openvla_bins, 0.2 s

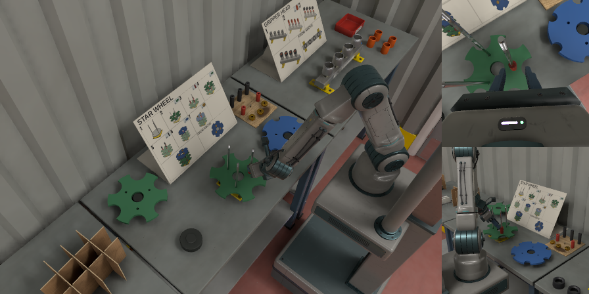R 131 74 1445, -24 6 97, 92 -30 25, 42. Base. Camera 1308, 1 -61 -80

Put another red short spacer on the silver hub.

154 111 133 128 128 128 97 128 128 128
